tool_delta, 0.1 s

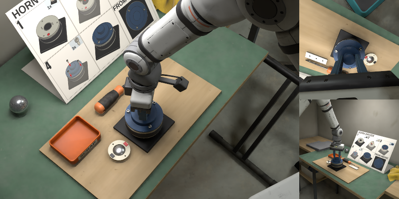R -8 915 551, 0 100 0, -16 0 -99, 32. Camera 1014, 1 84 54, 100 -1 0

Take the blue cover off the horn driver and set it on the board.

R500500498500500500468
